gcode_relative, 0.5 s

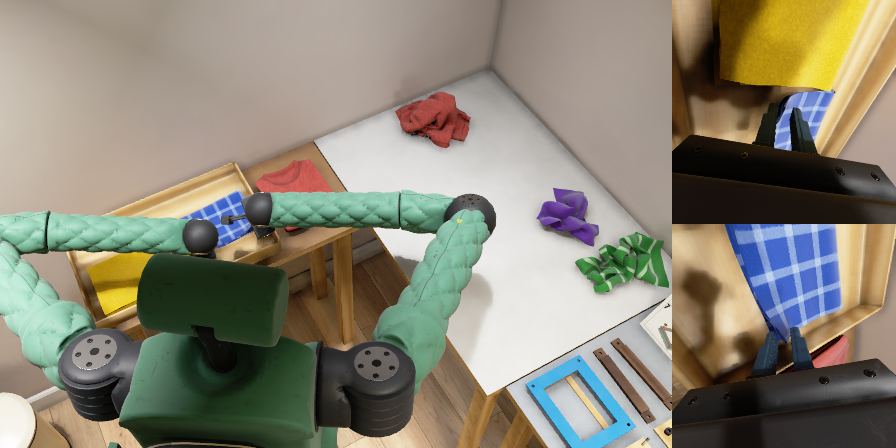R 707 111 43, 44 27 -86, 73 45 51, 19. L 620 251 43, 44 27 -86, 73 45 51, 18. Base. Camera -394 -246 1620, 57 7 -82, 7 -100 -4

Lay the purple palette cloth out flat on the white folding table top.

T1 G91 G1 X-18.3 Y-11.5 Z45.7 A0.0 B0.0 C0.0 S22.5
T2 G91 G1 X-19.8 Y-10.7 Z48.0 A0.0 B0.0 C0.0 S22.9
